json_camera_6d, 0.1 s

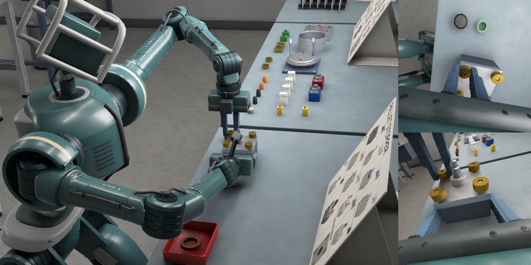R 109 67 1849, 24 -18 95, 97 5 -24, 84. L 90 -2 1888, 7 89 46, 97 5 -25, 20. Base. Camera 943, -7 -89 -46
{"right": {"position": [0.109, 0.067, 1.849], "rotation": [0.002, -0.982, -0.188, 0.970, 0.047, -0.238], "gripper": 0.084}, "left": {"position": [0.090, -0.002, 1.888], "rotation": [0.245, -0.460, 0.854, 0.967, 0.053, -0.249], "gripper": 0.020}, "base": [0.000, 0.000, 0.000]}

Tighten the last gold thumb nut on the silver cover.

{"right": {"position": [0.109, 0.067, 1.848], "rotation": [-0.001, -0.982, -0.188, 0.970, 0.044, -0.239], "gripper": 0.074}, "left": {"position": [0.090, -0.003, 1.888], "rotation": [0.677, -0.378, 0.632, 0.733, 0.267, -0.625], "gripper": 0.000}, "base": [0.000, 0.000, 0.000]}
